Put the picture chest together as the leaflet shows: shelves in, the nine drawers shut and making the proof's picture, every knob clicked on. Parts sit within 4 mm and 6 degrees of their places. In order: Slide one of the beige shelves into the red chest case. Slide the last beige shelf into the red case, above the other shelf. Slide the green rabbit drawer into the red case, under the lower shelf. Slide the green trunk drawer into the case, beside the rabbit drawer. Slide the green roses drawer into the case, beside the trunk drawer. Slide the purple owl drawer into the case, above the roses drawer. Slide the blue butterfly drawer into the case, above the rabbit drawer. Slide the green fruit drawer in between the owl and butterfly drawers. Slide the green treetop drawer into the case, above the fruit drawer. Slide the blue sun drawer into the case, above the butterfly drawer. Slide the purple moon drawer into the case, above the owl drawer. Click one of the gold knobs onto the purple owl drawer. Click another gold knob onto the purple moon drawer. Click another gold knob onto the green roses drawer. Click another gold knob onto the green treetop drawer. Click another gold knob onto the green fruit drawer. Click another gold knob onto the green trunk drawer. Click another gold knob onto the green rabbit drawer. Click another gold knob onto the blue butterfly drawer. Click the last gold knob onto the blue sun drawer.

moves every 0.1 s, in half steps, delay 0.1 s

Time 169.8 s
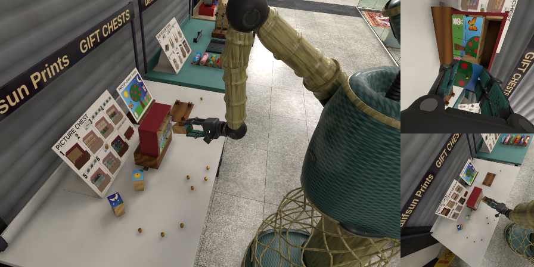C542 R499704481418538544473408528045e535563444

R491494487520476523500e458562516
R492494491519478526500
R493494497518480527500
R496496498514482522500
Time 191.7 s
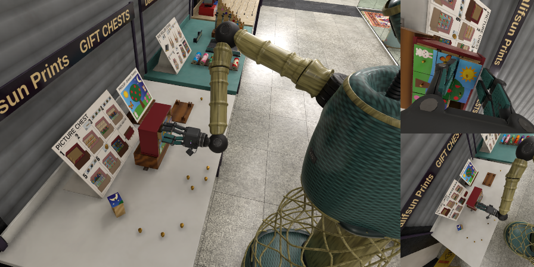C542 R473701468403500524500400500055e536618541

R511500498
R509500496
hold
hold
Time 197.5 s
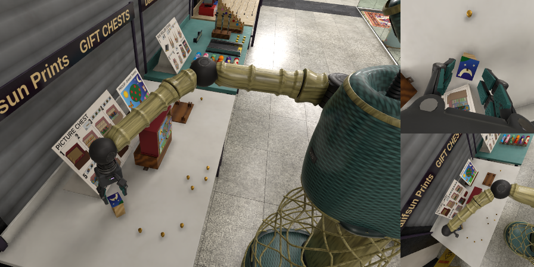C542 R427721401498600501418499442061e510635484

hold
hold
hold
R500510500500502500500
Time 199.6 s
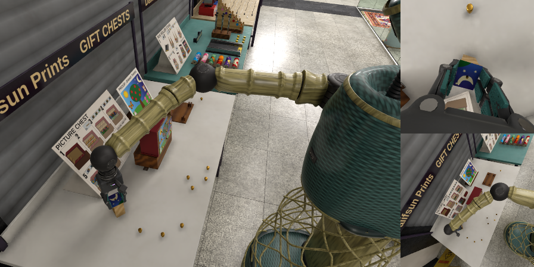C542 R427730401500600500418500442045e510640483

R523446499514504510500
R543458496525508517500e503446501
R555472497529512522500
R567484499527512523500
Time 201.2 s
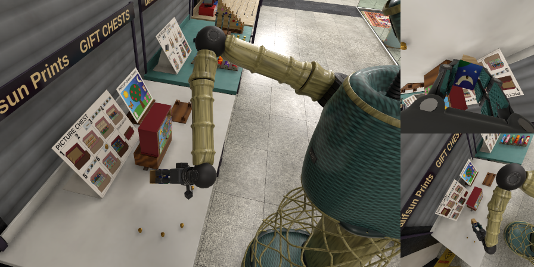C542 R476716421435560546424450458045e515605486

R547488575495502537500
R544486581493500536500e512504552
R541482588490500535500
R539482589487498535500
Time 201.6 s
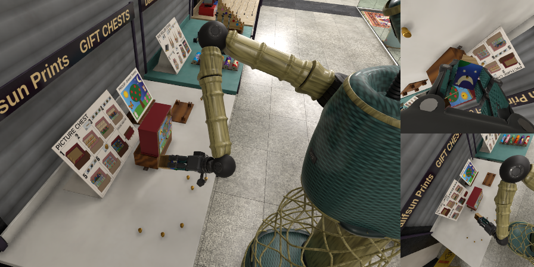C542 R486713438421543543441429461045e517603495

R537480593484498534500
R534480595483498533500
R532480596482496531500
R529480598482494531500
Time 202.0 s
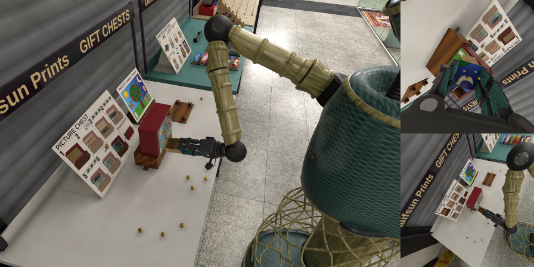C542 R494709458411527537462413470045e523603512

R526478598481494529500
R524480599478494529500
R517480594475494528500
R509482587476494525500
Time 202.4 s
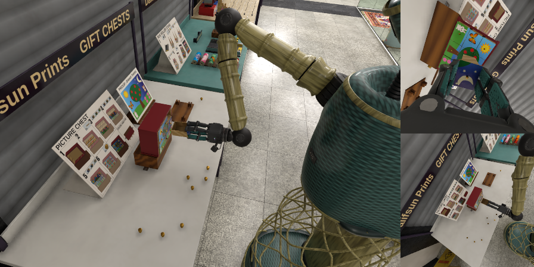C542 R500704480405512528483403485045e534602532

R500486565480496520500
R492492539485496517500
R483494521490498511500
R481496510496498505500
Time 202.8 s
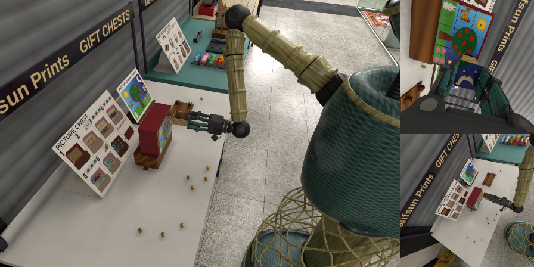C542 R499701493403501524499400499045e546602547

R488498503
R497500499498500501500
hold
hold
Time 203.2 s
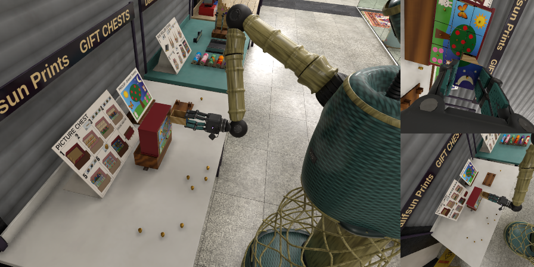C542 R497701494403500523500400500045e548602549

hold
R494498499
R492498498
R490500499502502499500
R490500499
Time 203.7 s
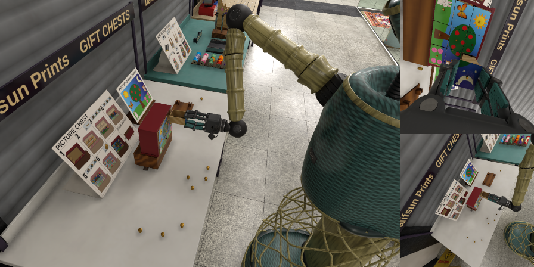C542 R496701494403500523500400500045e547602548

R489500502500500500500
R489498502
R491500501
R491500501
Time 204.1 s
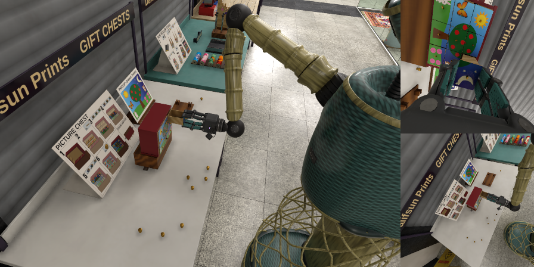C542 R494701494403500524500400500045e547602548

R489500502
R489498502
R491498501
R491500501
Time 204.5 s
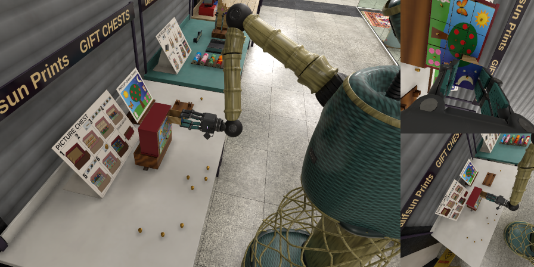C542 R491701495403500524500400500045e547601548

R491500501
R491500501
R489500502
R489498502
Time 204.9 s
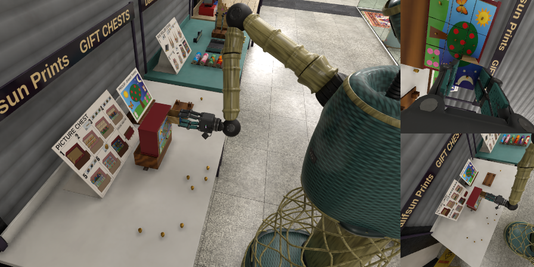C542 R489701495403500524500400500045e547601548

R489498502
R490500499
R490500499
R491500501
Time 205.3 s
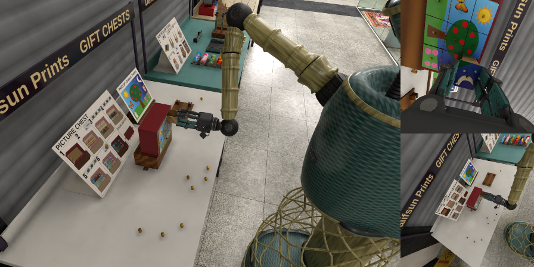C542 R487701496403500524500400500045e547601548

R489498502
R489498502
R491498501
R491498501
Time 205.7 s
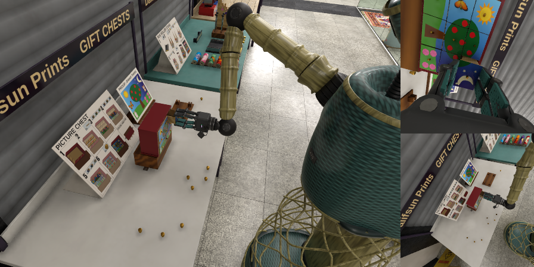C542 R485701496403500524500400500045e547600548

R489500502
R489500502
R489500502
R491500501
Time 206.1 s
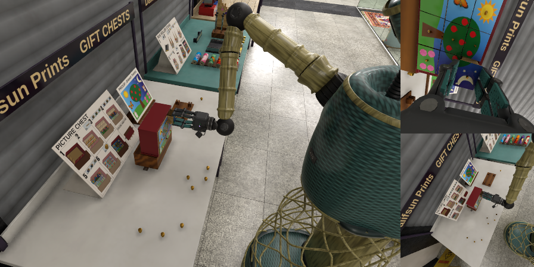C542 R482701497403500524500400500045e547600548

R491500501
R489500502
R489500502
R491500501
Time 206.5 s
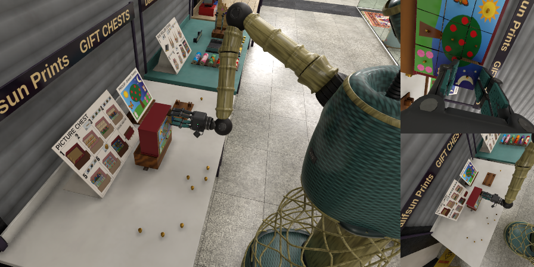C542 R480702497403500524500400500045e547600547

R494500499
hold
hold
R500500500500500500514
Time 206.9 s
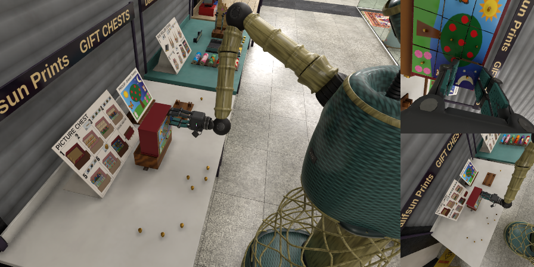C542 R478702498403500524500400500045e547600547

R500500500500500500510
hold
R502498499
hold
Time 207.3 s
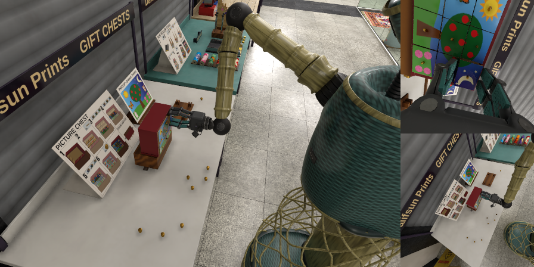C542 R478702498403500524500400500055e547600547

R505498497
R508500497
R509500496
R509500496
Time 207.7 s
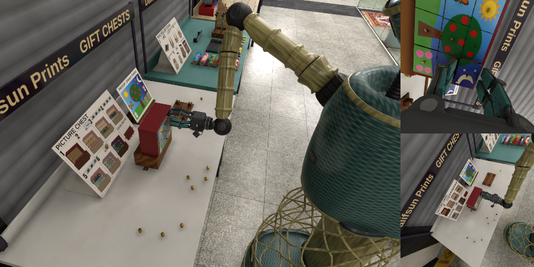C542 R480702497403500524500400500055e547600547

R509498496
R508498497
R506500498
hold
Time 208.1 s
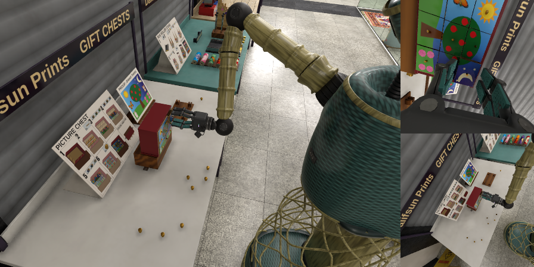C542 R481701497403500524500400500055e547600548

hold
R499498498500500500465
hold
hold
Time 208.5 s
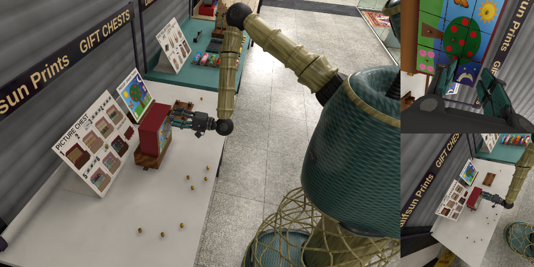C542 R482702497403500524500400500050e547600548

hold
hold
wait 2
R497500499
R494500502
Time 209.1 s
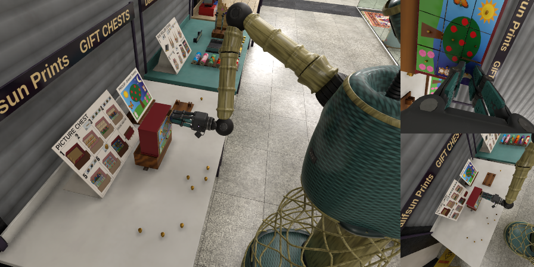C542 R481702497403500524500400500020e547600548

R491500501
R489500502
R491500501
R492498503
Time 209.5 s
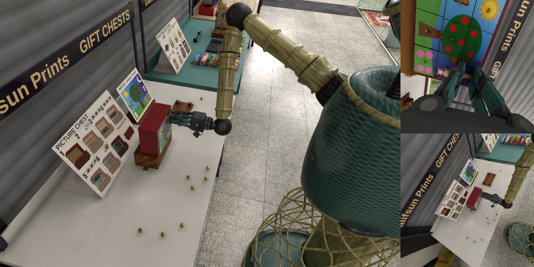C542 R480702497403500524500400500020e547600547

R492498503
R491500501
R491500501
R499500498
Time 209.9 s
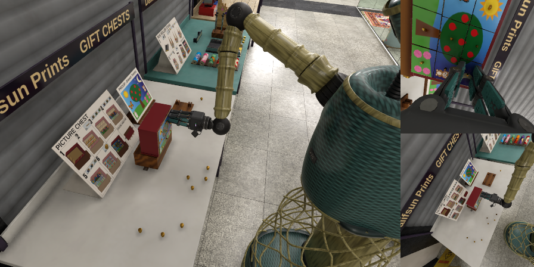C542 R478702498403500524500400500020e547600547

hold
hold
hold
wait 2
R524498493501500497500
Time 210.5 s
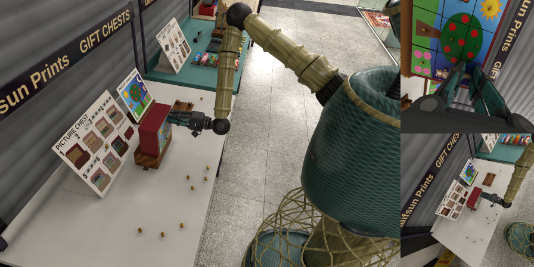C542 R478702498403500524500400500020e547600547

R546500486501502494504
R553504482502508484500
R547508476503512472503
R543512474504514466500
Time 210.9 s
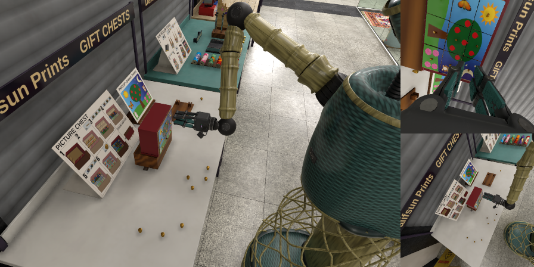C542 R486702496404506526494400499024e548599548

R539516472503516465500
R537520473501516466500
R535522472500516467503
R533522471497516466500
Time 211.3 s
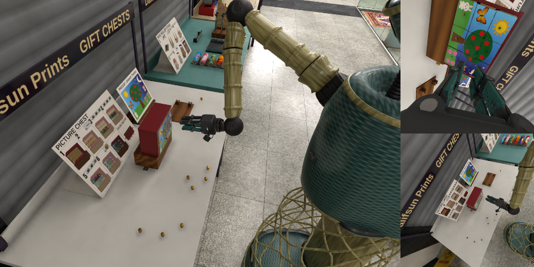C542 R494705491410526536472404499023e547595544

R534522468496516464504
R534524468493514464500
R531526467490512466500
R530526469487512466500
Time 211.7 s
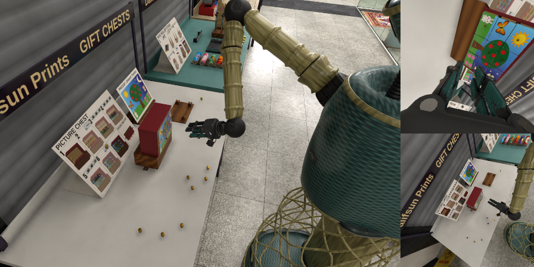C542 R502711484427551545446416507027e544594540

R527528468484510465503
R527528468482506466500
R527528468481504467500
R527530468481504467500
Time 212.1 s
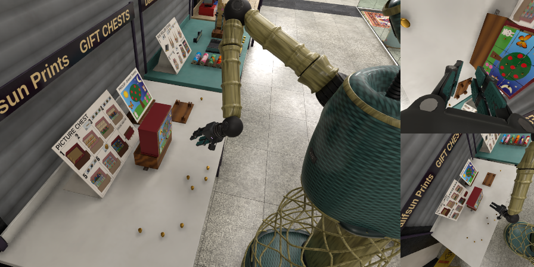C542 R509717477446572543427434519030e544593540

R525532469479502468500
R523532470477498469500
R523532470476496470500
R522532471476494470500
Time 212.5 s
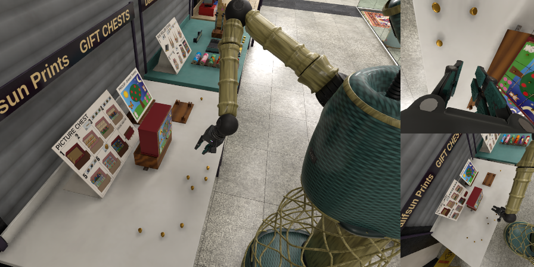C542 R514724470465588532415456528030e546595543

R520534475474492472500
R520536475474490472500
R517536479477490472500e510532527
R515534483480490477500
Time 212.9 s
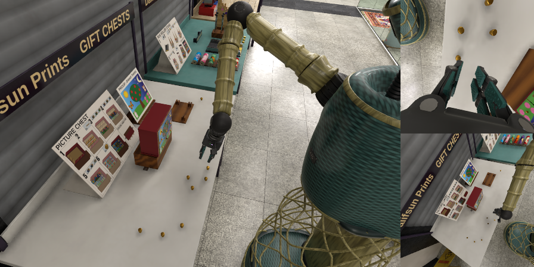C542 R519732464485598513406481529030e548600548

R509530489483492482500
R506524494490494488500
R502520496495496492500
R501512497
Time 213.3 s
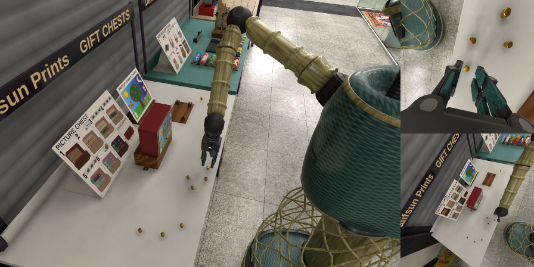C542 R522738462498600501403498524030e549605551

hold
hold
hold
R500508500
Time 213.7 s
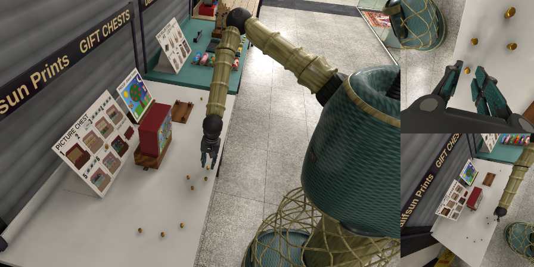C542 R522740462500600500403500523030e548607551

R500518500500500500497
R500522500
R500520500500500500494
R500516500
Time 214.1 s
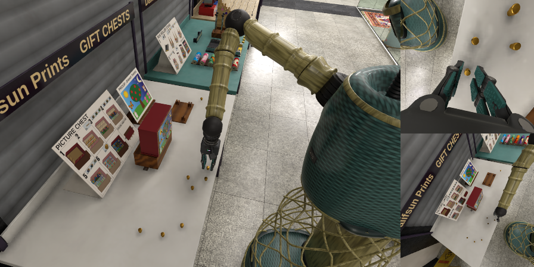C542 R522742462500600500403500523027e547608550

R500514500500500500497
R502508499
R502504499
hold
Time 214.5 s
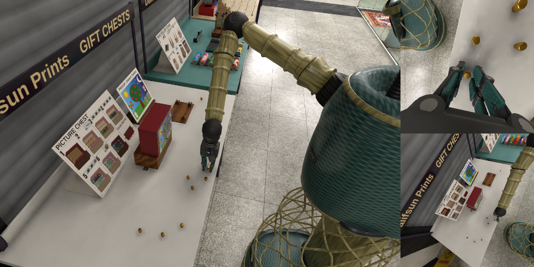C542 R522746462500600500403500523021e546610550

hold
R499498498500500500479
hold
R500500500
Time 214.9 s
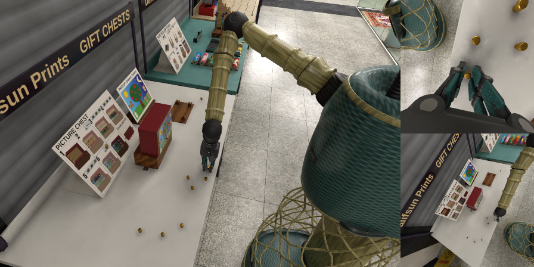C542 R522746462500600500403500523011e546610550

hold
hold
hold
R498474501502498503500
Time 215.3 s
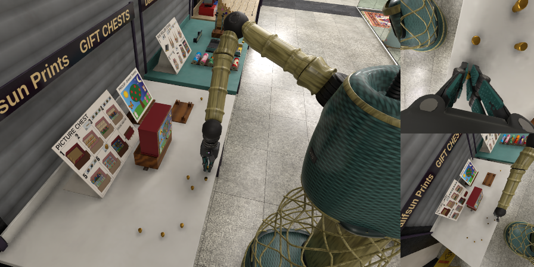C542 R522746462500600500403500523010e546610550

R495450503505498508500
R491442511512496518500e520462506
R483446521518492527500
R474454526519492533500
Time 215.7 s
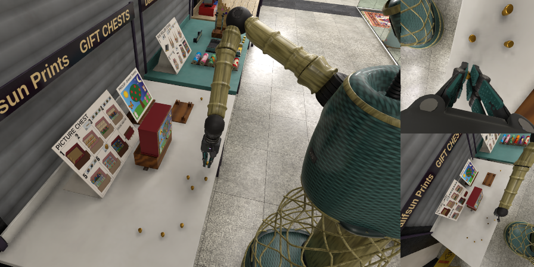C542 R520738463493600505403492521009e549605551

R471462529519494533500
R474468529518494534500
R475470531516496535500
R475474531514498536500e509508513
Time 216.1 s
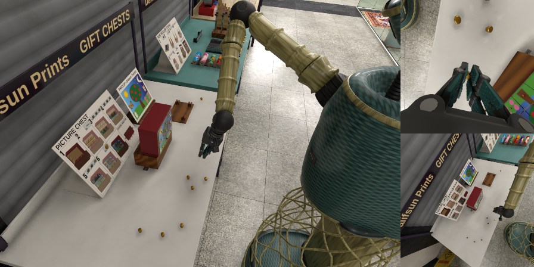C542 R514729470468593516407466513009e552599551

R472476530514498536500
R470478531513498537500
R472480530511498538500
R472482530509498539500
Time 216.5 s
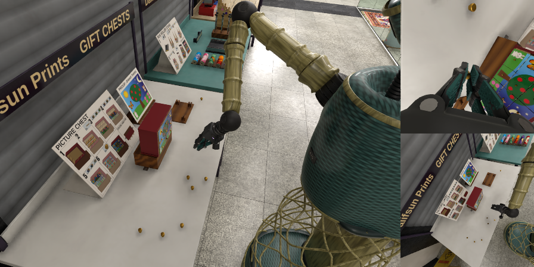C542 R508723477445580524419442507009e554601554

R471484529509498539500
R469484530506498539500
R471484529506498539500e509540521
R471486529505498540500
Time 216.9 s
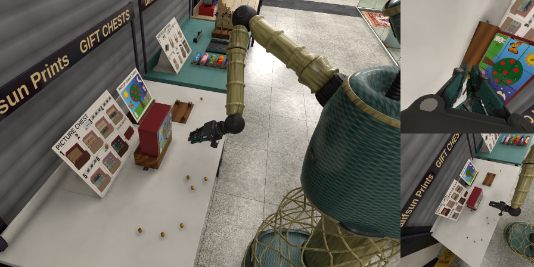C542 R502719483424559527439421502009e556606558

R469488530502498539500
R468488528502498539500
R469488525502498539500
R466488525502496539500
